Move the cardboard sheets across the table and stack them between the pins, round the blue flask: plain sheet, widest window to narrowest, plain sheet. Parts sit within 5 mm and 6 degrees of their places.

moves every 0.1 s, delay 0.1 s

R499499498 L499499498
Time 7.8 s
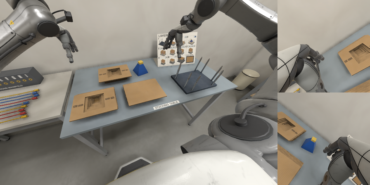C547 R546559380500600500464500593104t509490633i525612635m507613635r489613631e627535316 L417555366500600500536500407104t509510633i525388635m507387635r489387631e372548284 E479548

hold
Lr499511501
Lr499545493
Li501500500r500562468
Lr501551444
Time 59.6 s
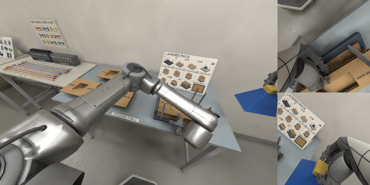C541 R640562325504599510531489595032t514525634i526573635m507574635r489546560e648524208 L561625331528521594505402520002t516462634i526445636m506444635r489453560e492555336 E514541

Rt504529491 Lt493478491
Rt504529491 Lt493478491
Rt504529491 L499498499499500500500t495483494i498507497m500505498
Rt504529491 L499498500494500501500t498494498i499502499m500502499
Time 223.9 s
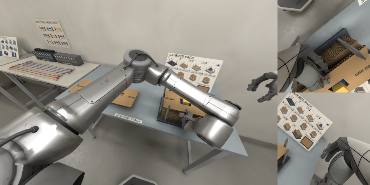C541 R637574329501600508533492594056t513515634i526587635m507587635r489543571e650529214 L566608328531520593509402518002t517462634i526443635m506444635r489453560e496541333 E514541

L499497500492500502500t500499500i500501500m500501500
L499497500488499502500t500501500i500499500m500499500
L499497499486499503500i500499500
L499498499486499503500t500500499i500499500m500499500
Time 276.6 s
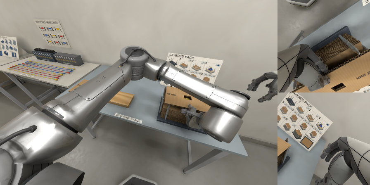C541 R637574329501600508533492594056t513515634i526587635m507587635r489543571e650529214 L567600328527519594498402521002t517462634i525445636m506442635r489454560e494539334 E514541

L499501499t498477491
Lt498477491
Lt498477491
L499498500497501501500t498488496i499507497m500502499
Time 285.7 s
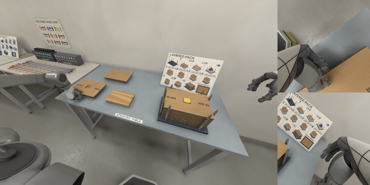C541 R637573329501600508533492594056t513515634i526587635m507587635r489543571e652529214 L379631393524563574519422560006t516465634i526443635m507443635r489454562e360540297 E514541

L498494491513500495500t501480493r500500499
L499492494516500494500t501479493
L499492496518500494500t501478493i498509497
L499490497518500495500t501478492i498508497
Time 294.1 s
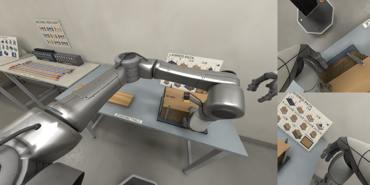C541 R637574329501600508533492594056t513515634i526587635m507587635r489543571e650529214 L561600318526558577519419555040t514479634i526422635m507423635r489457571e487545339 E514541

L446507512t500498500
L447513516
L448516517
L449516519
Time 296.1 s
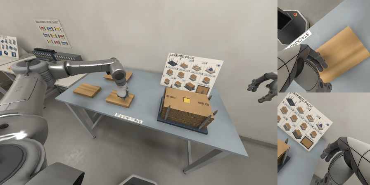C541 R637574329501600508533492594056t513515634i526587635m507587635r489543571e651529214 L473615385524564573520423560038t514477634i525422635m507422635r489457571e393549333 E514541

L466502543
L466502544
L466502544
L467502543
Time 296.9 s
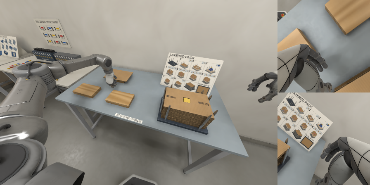C541 R637574329501600508533492594056t513515634i526587635m507587635r489543571e651529214 L445617423525564573520423560038t514477634i525422635m507422635r489457571e393554333 E514541

L476504536
L484503525
L494501510
L500499501
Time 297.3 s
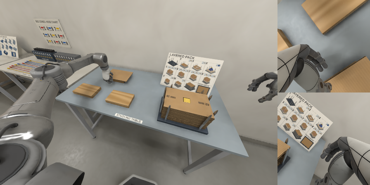C541 R637574329501600508533492594056t513515634i526587635m507587635r489543571e651529213 L434619439525564573520423561038t514477634i525422635m507422635r489457571e402558338 E514541

hold
hold
hold
hold
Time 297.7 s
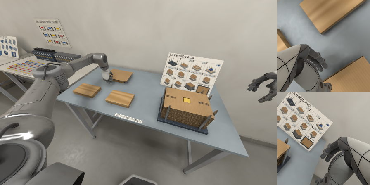C541 R637573329501600508533492594056t513515634i526587635m507587635r489543571e651529214 L434619439524563574520422560038t514477634i525422635m507422635r489457571e402558338 E514541

L502499499
L502499498
hold
hold
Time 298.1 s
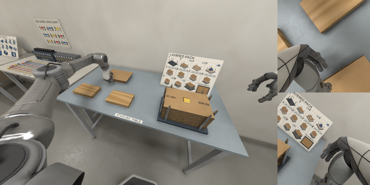C541 R637574329501600508533492594056t513515634i526587635m507587635r489543571e651529213 L435620439524563574520422560038t514477634i525422635m507422635r489457571e402558338 E514541

L499499499
L500501500t500499500i500501500m499501500
L503510505t501495500i500504500m499505500
L506519511i500504500
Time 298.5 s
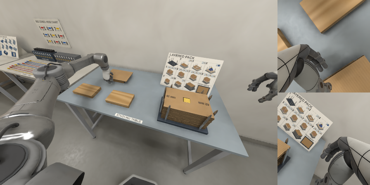C541 R637573329501600508533492594056t513515634i526587635m507587635r489543571e651529214 L435620440524563574520422560037t514476634i525423635m507423635r489457571e402558338 E514541

L507522513t501496500i500505500m500505500
L506519513t501496500i500505500m500505500
L504513510i500505500m500505500
L503508506t501496500i500505500m500505500
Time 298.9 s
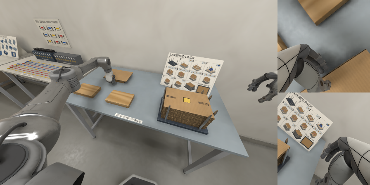C541 R637574329501600508533492594056t513515634i526587635m507587635r489543571e651529213 L438629445525563573519423560024t515470634i525429635m506430635r489457571e412564342 E514541

L501503502t501496500i500505500m500505500
L500500500i500505500m500505500
Lt501496500i500505500m500505500
Lt500501500i500505500m500505500
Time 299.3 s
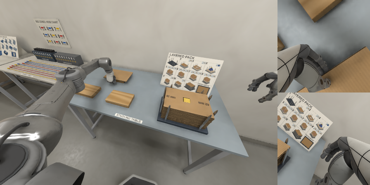C541 R637574329501600508533492594056t513515634i526587635m507587635r489543571e651529213 L438631447524563574520422560014t516467634i525436635m506437635r489457571e417565343 E514541

Li500505500m500505500
Li500505500m501500500
Li500506500
Lt500494499i500502499m500503499
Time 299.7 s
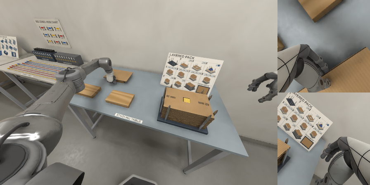C541 R637574329501600508533492594056t513515634i526587635m507587635r489543571e651529214 L438631447524563574520422560012t515468634i526441636m507439636r489457571e417565343 E514541

Lt501491498i499503498m499505498r500500498
Lt501492498r500500497
Lt500494499
Lt500494499i499505498m500505498r500499498
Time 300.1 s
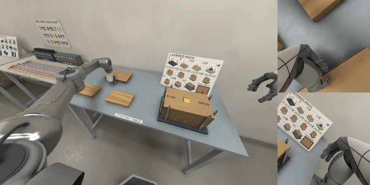C541 R637574329501600508533492594056t513515634i526587635m507587635r489543571e651529214 L438631447524563574520422560008t516465634i526441636m507440635r489456569e417565343 E514541

Lt500493498m500506498r500499498
Lt500492498r500499498
Lt500491497i499506498m499507497r500500498
Lt500490497r500500498
Lt500489497i498507497m499508496r500500498
Lt500488496i498508497
Lt500487496m500509496r500499499
Lt500486496i498508497r500499499
Lt500485495i498509496m500510495r500499498
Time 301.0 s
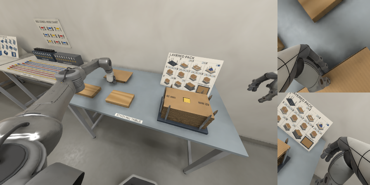C541 R637574329501600508533492594056t513515634i526587635m507587635r489543571e651529214 L438631447524563574520422560007t516464634i526441635m507441635r489455564e417565343 E514541

Lt500484495i498510496m499510495
Lt500483495
Lt500482494i497511496m499511495r500500499
L498498495504500498500t500482493i497511495m499511494
L497495491509500497500t500482493r500499499
L496487492514500496500t500482493r500499499
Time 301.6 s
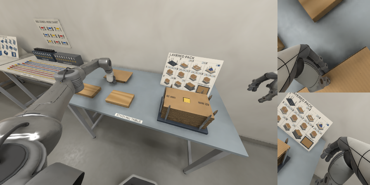C541 R637574329501600508533492594056t513515634i526587635m507587635r489543571e651529214 L438630447525561575519421558005t516463633i525442635m507442635r489454562e413565342 E514541

L498479496517500494500t500481493i498509496
L499476498518500493500t500480493i498509497m499508496
L500475499518500493500t500480493m499507497
L501468501517501494500t500479493i499507498
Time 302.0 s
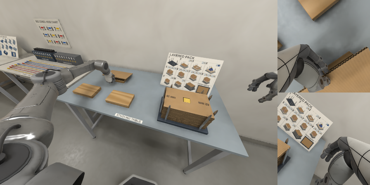C541 R637573329501600508533492594056t513515634i526587635m507587635r489543571e651529213 L438623446528540587512408538002t516464633i525445634m507445633r489453561e397563335 E514541

L502461502515501495500t500478492m500506498
L504456495512500496500t499478492
L507457484509500497500t499479492i498507497
L511469467t499479492
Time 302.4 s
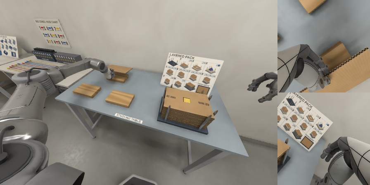C541 R637574329501600508533492594056t513515634i526587635m507587635r489543571e651529213 L439607446530519594506402518002t516463634i525445634m507445633r489453561e388558329 E514541

L514482453t499479492
L515490447t499478492m499506498
L515491446t499478492
L515491446t499478492
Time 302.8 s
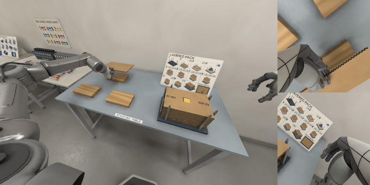C541 R637574329501600508533492594056t513515634i526587635m507587635r489543571e651529214 L444597429530514594504401513002t516463634i525445634m507445633r489453561e378549322 E514541

L516491446t498478492e487486485
L516491447500501500500t498478492e490486487
L516491447t498478491e492489489
L519491447t498478491e495493493
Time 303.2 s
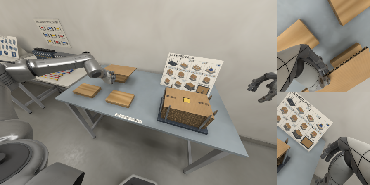C541 R637574329501600508533492594056t513515634i526587635m507587635r489543571e651529214 L451593407531514594504401513002t516463634i525445634m506445634r489453561e372543315 E514541

L522491449t498478491e500494499
L527492452500500499500t498478491e507498507
L531492454501500499500t497478491e512502514
L536492458t497479492e521507524
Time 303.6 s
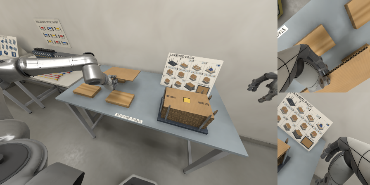C541 R637574329501600508533492594056t513515634i526587635m507587635r489543571e651529214 L460590385531513594504401513002t516463634i525445634m506445634r489453561e371540313 E514541

L540493461502500500500t497479492e528508532
L543494464502500499500t497478492
L545494466502500499500t497478492
L546494468502499499500t497478492
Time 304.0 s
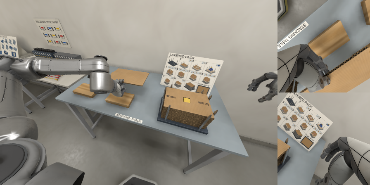C541 R637573329501600508533492594056t513515634i526587635m507587635r489543571e651529214 L476587369532510594503401510002t516463634i525445634m506445634r489453561e382543325 E514541

L547495469502499499500t496478492i499506498e565512541
L549496471502500500500t496478491e573510537
L550497473502500500500t496478491e576509531
L550499475t496478491i498507497e577501523
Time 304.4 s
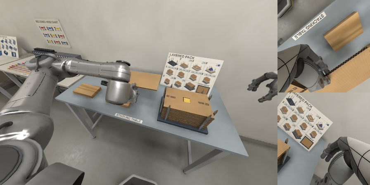C541 R637574329501600508533492594056t513515634i526587635m507587635r489543571e651529214 L496585356531508595502400507002t516463634i525445635m506445634r489453561e408548341 E514541

L550500477t496479491e575483515
L551501478t496479491e575469507
L551500479t496478491e573463499
L551500479500501499500t495478492e569467492
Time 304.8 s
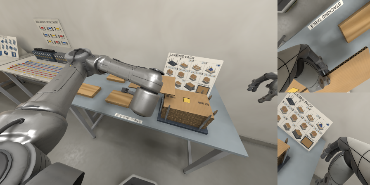C541 R637574329501600508533492594056t513515634i526587635m507587635r489543571e651529214 L518585346531506595502400506002t516463633i525445635m506445634r489453561e441542348 E514541

L550500480t495478492e564473487
L550501480t495478492e559485485
L550501480500500500500t495478492m500505498
L550501480t495478491
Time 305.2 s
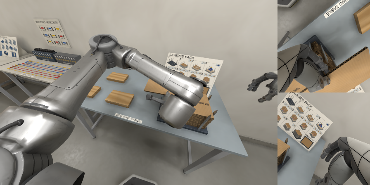C541 R637574329501600508533492594056t513515634i526587635m507587635r489543571e650529214 L540585338531506595501400506002t516463634i525445635m507445634r489453561e470531344 E514541

L549500480t495478491
L544500482t494478491i499506497e542493478
L535500485t494478491e534489479
L520499491t494479491e518494488
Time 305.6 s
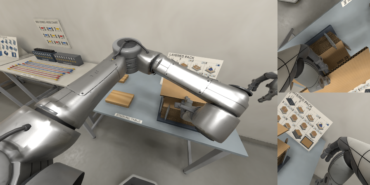C541 R637574329501600508533492594056t513515634i526587635m507587635r489543571e650529214 L561586330530506595502400505002t516463634i525445635m507445634r489453561e491531335 E514541

L505499497500501499500t494479491i498506498
Lt494479491
Lt494479492
L499499500500501500500t494479492i498507497
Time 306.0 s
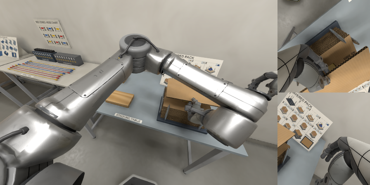C541 R636574329501600508533492594056t513515634i526587635m507587635r489543571e650529215 L566586328531505595501400505002t517462633i526444635m507444634r489453561e495529332 E514541

Lt494479492m499506497
L499502498499501501500t493479491
L498509497496501503500t493479492
L498514498494501503500t493479492
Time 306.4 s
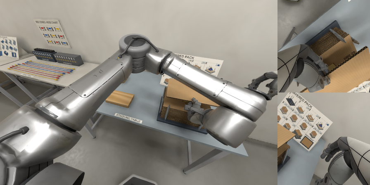C541 R637574329501600508533492594056t513515634i526587635m507587635r489543571e650529214 L567587328532506595502400506002t516463633i525444634m507445634r489453561e495529332 E514541

L498516499495501502500t493479492
L498517500496501502500t493479492
L499518499497500501500t493479492i499506498
L499514499498500501500t493479492
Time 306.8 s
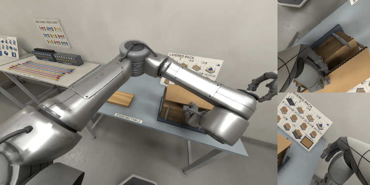C541 R637574329501600508533492594056t513515634i526587635m507587635r489543571e650529214 L566594327533515593506401513002t516463633i525445634m507445634r489453561e494534333 E514541

Lt493479492
Lt493479492
Lt493479492
Lt493479492
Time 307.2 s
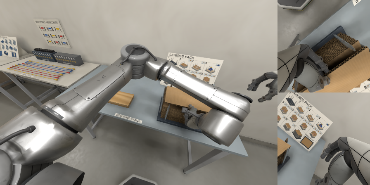C541 R637574329501600508533492594056t513515634i526587635m507587635r489543571e650529214 L566598327533517593507401515002t516462633i526444635m507444634r489453561e495537334 E514541

Lt493479492
Lt493479492
L497499500t493479492
Lt493479492
Lt493479492
Lt493479492
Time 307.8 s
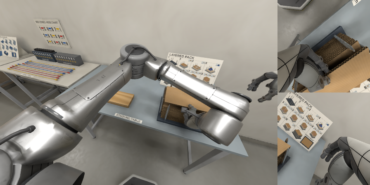C541 R637574329501600508533492594056t513515634i526587635m507587635r489543571e650529214 L566598328533517593507401515002t516462633i526444635m507444634r489453561e494537334 E514541

Lt493479492
L499498499499500500500t495484494i499505498m500504498
L499497499494500501500t498495498i499502499m500502499
L499497500489499503500t500501500i500499500m499500500
L499497501487499504500m500499500
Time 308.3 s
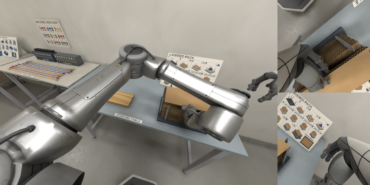C541 R637574329501600508533492594056t513515634i526587635m507587635r489543571e650529214 L566598328532523592508403521003t516464633i526444635m507444634r489453561e493537335 E514541

L499497500486499504500i500499500m500499500
L499497500486500504500t500500499i500499500m500499500
L499499500486500504500t500502500i500497500m500497500
L498501499486499505500t499507500i501490500m500490500r500501503
